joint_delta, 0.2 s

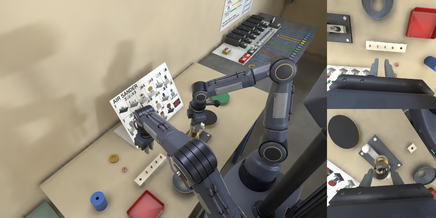R joints -11 20 15 104 -25 68 -14, 405 -116 144, 0 0 -100, -77 64 1, 49. L joints -25 29 -11 87 -14 70 20, 488 133 151, 0 0 -100, 1 100 0, 17. Torso joints 480. Base. Camera 89 508 969, 44 -54 -72, -77 -63 -1

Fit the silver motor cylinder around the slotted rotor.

R501503499504498492502489
